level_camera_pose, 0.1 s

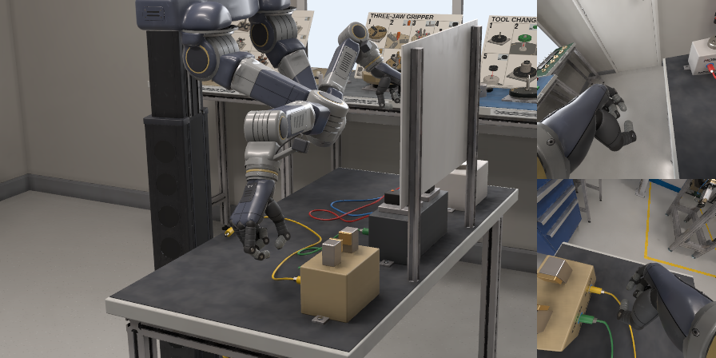R -7 586 1521, 35 93 -5, -66 21 -72, 9, tips 17 30 107, 17 65 108, 6 43 72, -10 41 62, -21 39 57. L 336 516 2404, 0 97 -26, -100 1 4, 10, tips 17 -29 107, 18 -65 108, 6 -43 74, -10 -40 66, -21 -39 59. Base. Camera 1519, -1 28 96, 100 3 0
R498646630535593495434521428009t500500500i500500500m500500500r500500500l500500500 L584629851500597474400501504010t500500500i500500500m500500500r500500500l500500500 B500500500

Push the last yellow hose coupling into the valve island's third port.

R493645640533593486423518438010t501500500i500499500m500501502r500500502l500500502 Lr500500499l500500499
